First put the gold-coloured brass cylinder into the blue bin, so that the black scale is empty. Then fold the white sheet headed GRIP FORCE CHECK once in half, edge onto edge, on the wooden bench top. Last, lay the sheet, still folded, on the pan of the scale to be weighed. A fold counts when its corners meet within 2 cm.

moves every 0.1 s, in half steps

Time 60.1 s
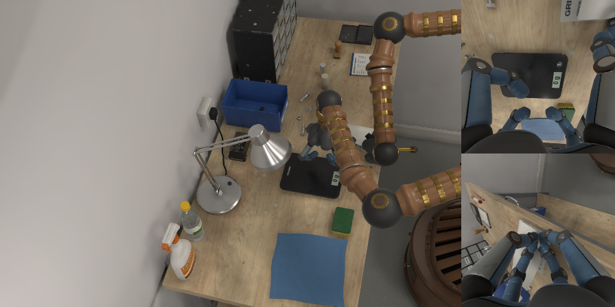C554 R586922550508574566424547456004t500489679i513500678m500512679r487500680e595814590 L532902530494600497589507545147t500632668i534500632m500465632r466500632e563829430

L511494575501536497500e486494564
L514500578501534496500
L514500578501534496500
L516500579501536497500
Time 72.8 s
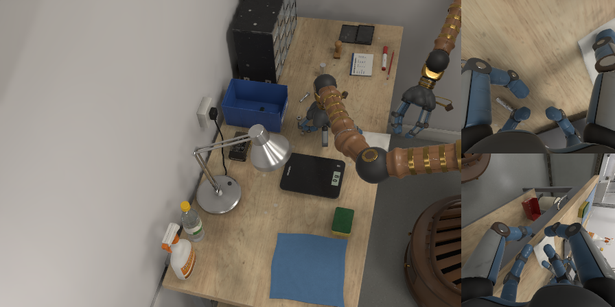C554 R612918560455567440415447504042t500469679i531500679m500531679r469500679e699828679 L539927571500600500600500492150t500635666i534500632m500465632r466500632e565839471

L550506479501522502500e497502473
L546506480501520502500e499504479
L539504485499516504500
L530504488499512504500
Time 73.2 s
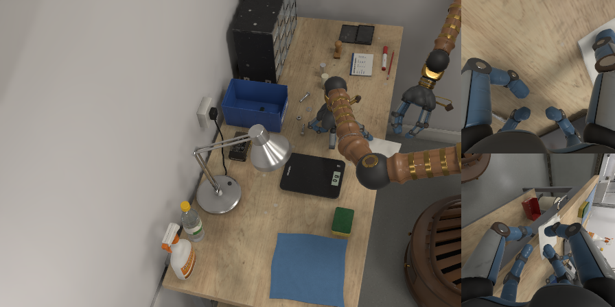C554 R612918560455567440415447504042t500469679i531500679m500531679r469500679e699828679 L549927568501600500597499477150t500635666i534500632m500465632r466500632e564839466

L516504490
L506504494501504504500
hold
hold
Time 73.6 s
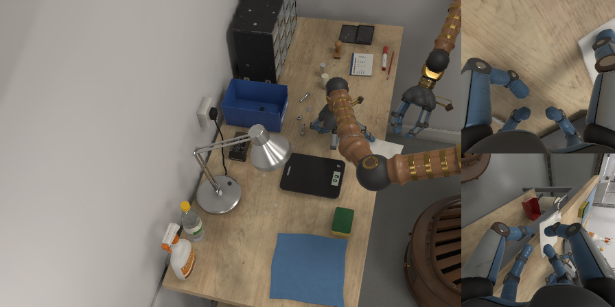C554 R612918560455567440415447504042t500469679i531500679m500531679r469500679e699828679 L550928567502600500597498475150t500635666i534500632m500465632r466500632e564839465

R493510485
R487520475
R483524470
R483522470502502499500
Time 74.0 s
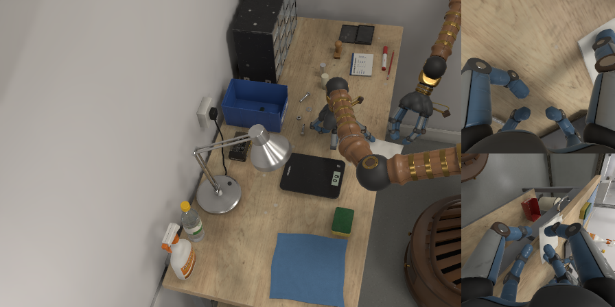C554 R609923555455567440415447504042t500469679i531500679m500531679r469500679e696835677 L550928567502600500597498475150t500635666i534500632m500465632r466500632e565839465

R481518468
R481510468
R481506470
R485504474
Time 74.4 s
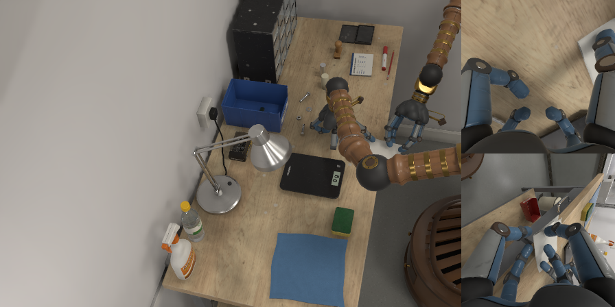C554 R605925549455567441415447504042t500469679i531500679m500531679r469500679e691844673 L550928567502600500597498475150t500635666i534500632m500465632r466500632e564839465

R492500484
R498498494
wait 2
L501502497
hold
R501498496
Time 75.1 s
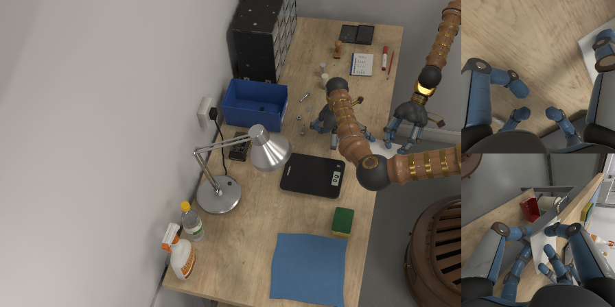C554 R604925548455567441415447505042t500469679i531500679m500531679r469500679e689846672 L550928567502600500597498475150t500635666i534500632m500465632r466500632e565839465

hold
hold
hold
R503496497t500505500i495500500m500495500r506500500 Lt500499501
R503494497t500511500i490500500m500489500r511500500
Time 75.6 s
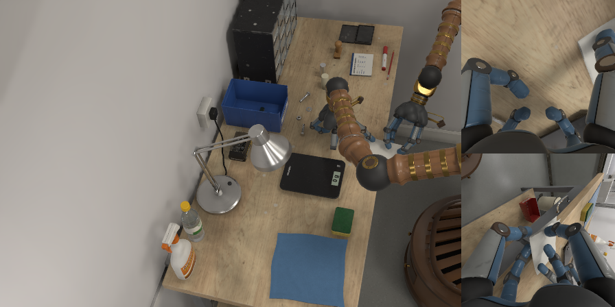C554 R604925548455567441415447505040t500470679i530500679m500530679r470500679e689846672 L550928567502600500597498475150t500635666i534500632m500465632r466500632e564839465

R501492497t500512500i489500500m500488500r513500500 Lt500499501
R501494497t500512500i488500500m500488500r513500500
R504496499t500505500i489500500m500494500r507500499
Rt500505500i494500500m500494500r506500499
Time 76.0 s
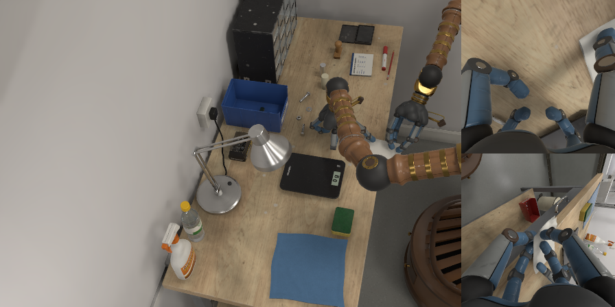C554 R604924548455567441415447505013t500484679i517500680m500517679r484500680e690846672 L550928567502600500597498475152t500637665i534500632m500465632r466500632e564839465

R504498499t500502499i497500498m500497498r504500498 L501500497
R506498500t500506497i493500495m500491495r510500495 L501496497
Rt500509495i487500492m500487492r515500492 L501484497
R506498498t500510495i486500492m500486492r515500491 L501472497
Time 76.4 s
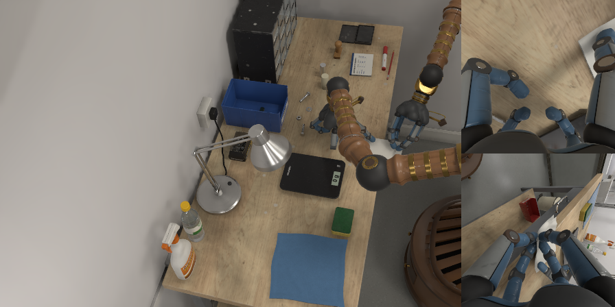C554 R605924548455567441415447505006t500488678i513501678m501513677r489499678e690845673 L550926567501600500597499475150t500635666i534500632m500465632r466500632e564839465

Ri487499493 L501458497
Rm499487493r513501493 L501450497e490472501
R501500497 L503466497
L501488497
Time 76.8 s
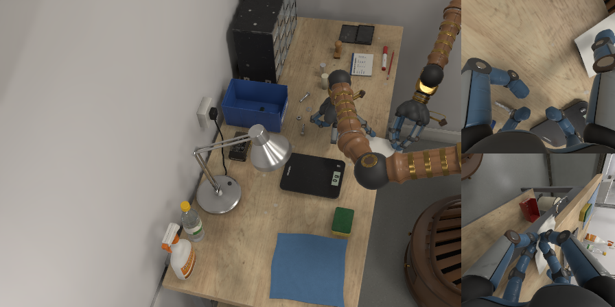C554 R605924548455567441415447505004t500489678i513502678m501512677r489498678e691845673 L550918567500600501597500474150t500635667i534500632m500465632r466500632e563834464

Rt500508495
Rm499489494
Rt500507496i489498494r512502493
hold
L492486482501494502500
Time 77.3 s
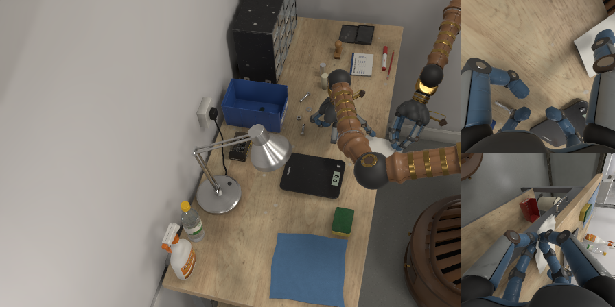C554 R605924548455567441415447505004t500488678i513502678m502512677r489498678e691845673 L550918567500600501597500474150t500635667i534500632m500465632r466500632e563834464

R501498497 L481472462504484505500
R494478494497504503500m498490494 L468458443507476508500
R484452491494508506500 L462450431508472510500e495480424
R475432489490510508500 L460444425508470510500e497476423
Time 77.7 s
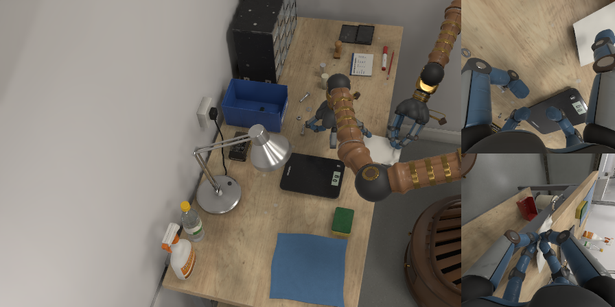C554 R603919547452565441416446508004t500488678i513502678m501512677r489498678e693847672 L543910556494600504599506491150t500635667i534500632m500465632r466500632e561832450

R468424488489512510500 L458444426508470510500e501480423
R454432484489510510500r511502493 L458446426508470510500e505480427
R440444478490506508500 L456444426506468511500
R428462474493502504500 L455444424506468511500
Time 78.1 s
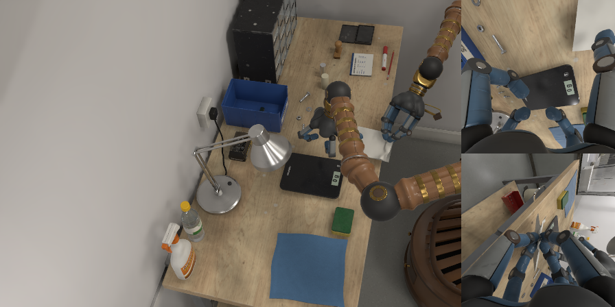C554 R593904544444557439421442518004t500488678i513502678m501512677r489498678e692851671 L533897540484598508598515516150t500635667i534500632m500465632r466500632e563827432

R421478472498498505500 L457448424507470508500
R418488471498496505500m499489494r512502493 L455452424508470510500e515484438
R418492471 L455458424508468510500e516482442
R419494473499498503500 L458470426509468508500e520498447
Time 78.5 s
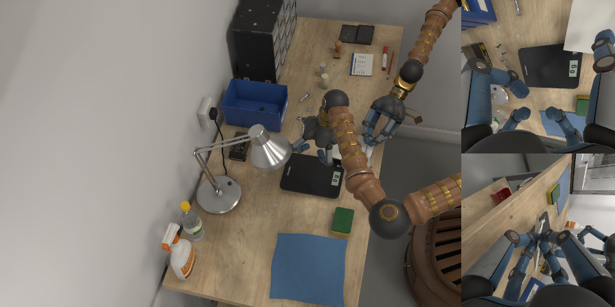C554 R574900538445554437421441518004t500488678i513502678m501512677r489498678e673850667 L522887524475596509590520539150t500635667i534500632m500465632r466500632e566824417

R419494473497496503500 L457484428510468503500e523510450
R418494475497496503500 L457498430511468502500e524516454
R418494475499496503500 L455506431511468502500e526520457
R417494473499498503500 L455508431511468502500e526522459
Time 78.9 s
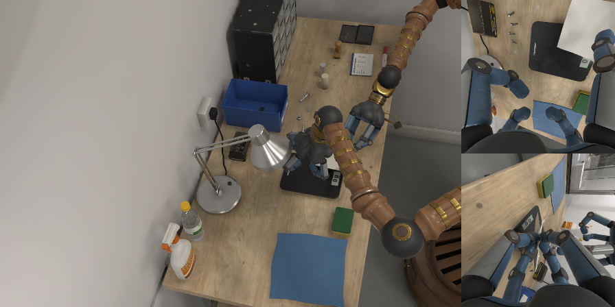C554 R555899532446553434421440516004t500488678i513502678m501512677r489498678e654843661 L512886508471595510577517562150t500635667i534500632m500465632r466500632e572827405

R417494473497498503500 L455508431511468502500
R420504476499496503500e417456461 L457506430511468502500
R425518479503496501500e413444456 L457506430511466502500
R445540487508498497500 L460514438511466502500
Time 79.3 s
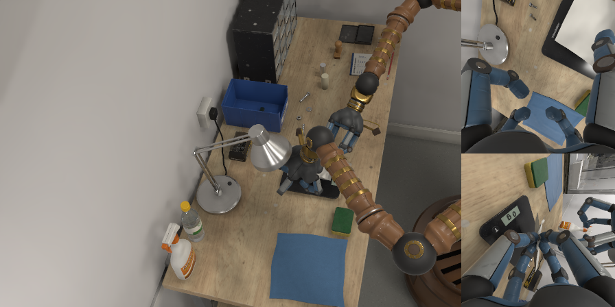C554 R537900526448552432421440514004t500488678i513502678m501512677r489498678e635833653 L501888492467594511558511581150t500635667i534500632m500465632r466500632e579832396

R473558496514500491500 L466522450511468502500
R493558504514500491500 L480546473508478504500e516534497
R502544506511500494500 L495574498e511536507
R506536506509502495500 L504584511
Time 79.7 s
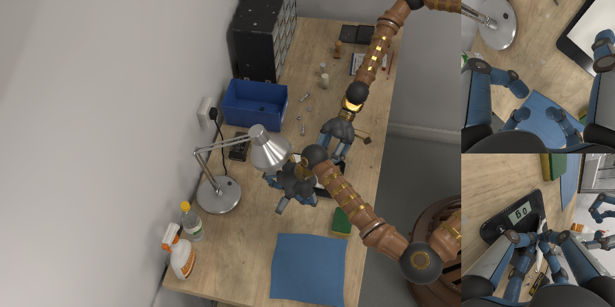C554 R533911525452560436418443509004t500488678i513502678m501512677r489498678e627829646 L496896485465593511544506590150t500635667i534500632m500465632r466500632e583840394

R506530504509502495500 L510578518
R503520503505500496500 L511564520
L510548516e499522517
R504500501 L508528510
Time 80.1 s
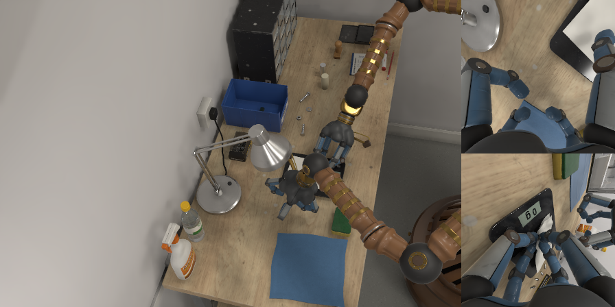C554 R533917526453564439416446507004t500488678i513502678m501512677r489498678e625830645 L497914489464593511544506589150t500635667i534500632m500465632r466500632e585848397

hold
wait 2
L503498501
hold
hold
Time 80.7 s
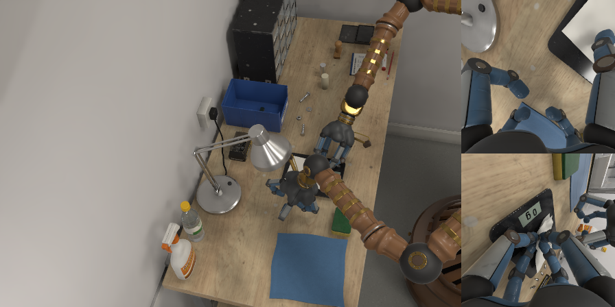C554 R534917526453564439416446507004t500488678i513502678m501512677r489498678e625830645 L497915489464593511544506589150t500635667i534500632m500465632r466500632e585848397

R503498503
R506498504
R505498502
hold
hold
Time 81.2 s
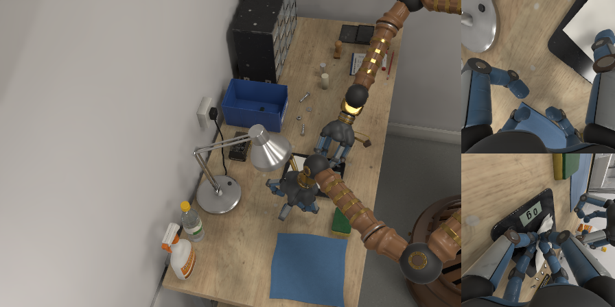C554 R534917527453564439416446507004t500488678i513502678m501512677r489498678e626830645 L497915489464593511544506589150t500635667i534500632m500465632r466500632e585848397

R503496501t500506496i490498494m499491494r511502494 L503514501
R503492501t500498498i499498497m499500497r501502497 L503530501
R504492501t500486500i512498500m499513500r487502500 L503528501
R504492501t500481502i519499502m498520502r479501502 L502518499
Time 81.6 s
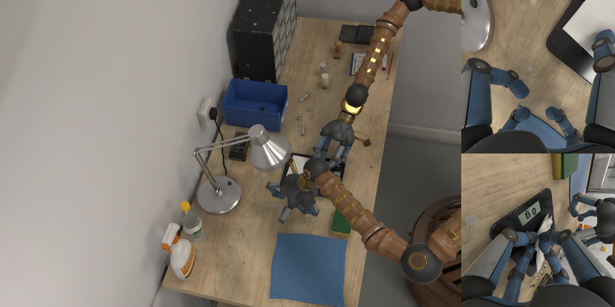C554 R534916527453564439416446507011t500484677i514500676m501514676r487499676e626829645 L497920489464593511544506589150t500635667i534500632m500465632r466500632e586851398

R503492501t500483502i518500503m499519503r479501503
R503492501t500492501m500511502r488500502 L504504499
R503492503m500504501
R504492507t500499500
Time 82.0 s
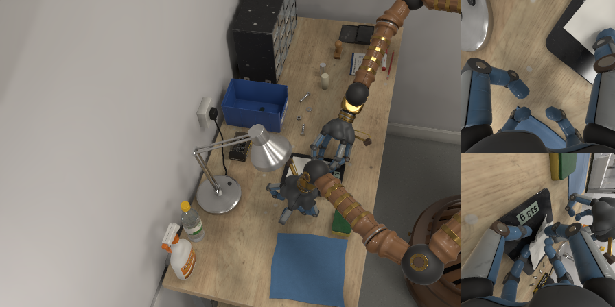C554 R534915527453564439416446507044t500468679i532500679m500532679r468500679e626828646 L497921489465593512544505590151t500636665i534500632m500465632r466500632e587852398

R508492512
R512494517
R517494526e507476515 L503500501
R523492537e511468520
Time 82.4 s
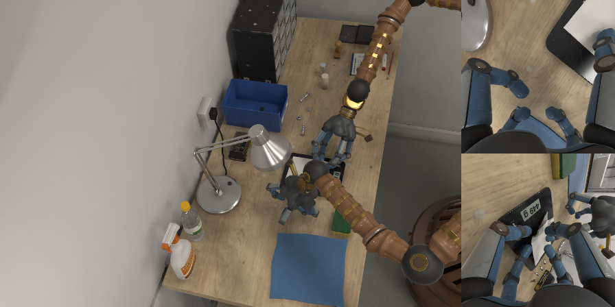C554 R536914531453564439416446507045t500468679i532500679m500532679r468500679e628826649 L497921489465593513544505590151t500636665i534500632m500465632r466500632e587852398

R527486548e518458528
R533476552
R543462557
R550450559 L503496501
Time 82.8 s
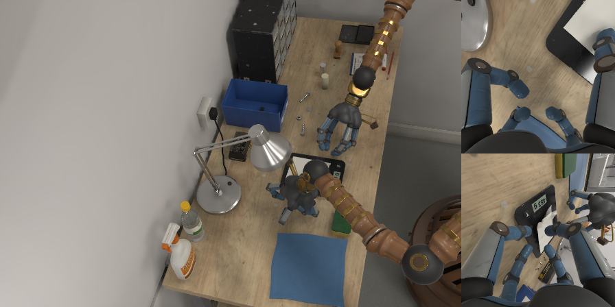C554 R543908542453564439417445507045t500468679i532500679m500532679r468500679e636818658 L497921489465593513544505590151t500636665i534500632m500465632r466500632e587852398

R553442558 L503470501e486480503
R557440555 L505440496e484466495
R552444548 L519422475e498464475
R545452540 L533422453e515468457
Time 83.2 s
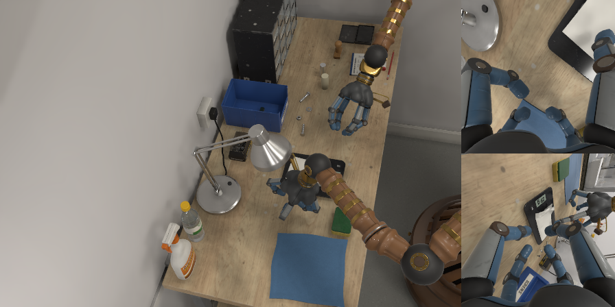C554 R553897554453564440417445507045t500468679i532500679m500532679r468500679e648802667 L498912488464593511544506589150t500635667i534500632m500465632r466500632e586846394

R537462530 L541428435e529472444
R528472520 L546438425e540476438
R516484509 L545448428e542478443
L539454436e538480451
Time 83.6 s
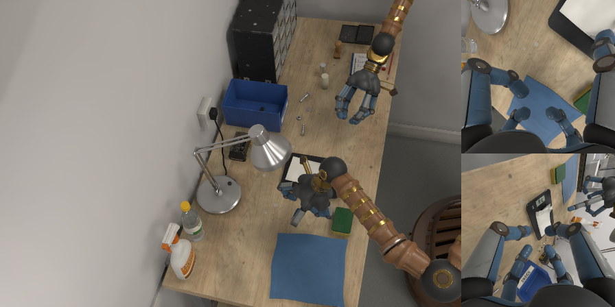C554 R560889560453564439416446507045t500468679i532500679m500532679r468500679e653790669 L508896472463592511544507589150t500635667i534500632m500465632r466500632e595841380

L531464449e530484464
L524474464e519488476
L515484482
hold
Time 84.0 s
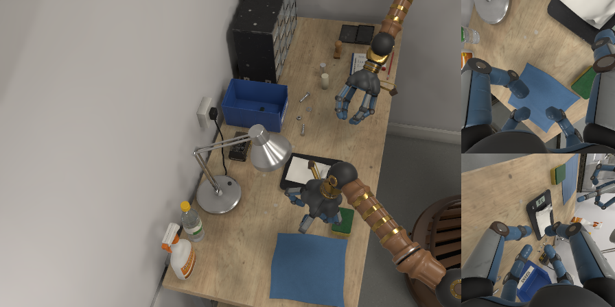C554 R559890560453564439416446507045t500468679i532500679m500532679r468500679e652789669 L513890464464592511544506589150t500635667i534500632m500465632r466500632e601839373

hold
hold
hold
L502498499
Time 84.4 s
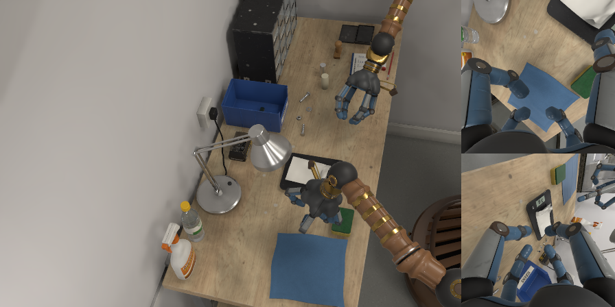C554 R559890560453564439416446507045t500468679i532500679m500532679r468500679e652789669 L513890464464593511544507589150t500635667i534500632m500465632r466500632e601838373

hold
hold
hold
hold
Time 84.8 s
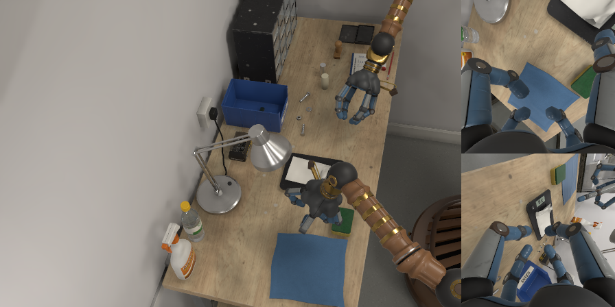C554 R559890560453564439416446507045t500468679i532500679m500532679r468500679e652789669 L513890464464593511544506589150t500635667i534500632m500465632r466500632e601838373

hold
hold
hold
hold
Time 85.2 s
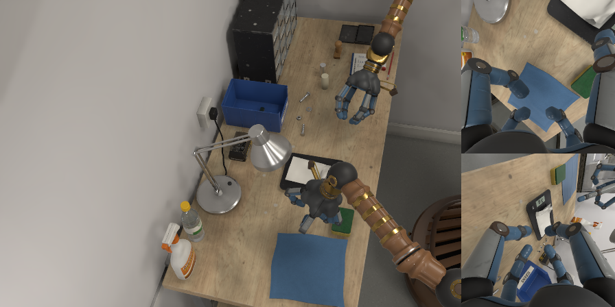C554 R559890560453564439416446507045t500468679i532500679m500532679r468500679e652789669 L513890464464593511544506589150t500635667i534500632m500465632r466500632e601838373

done
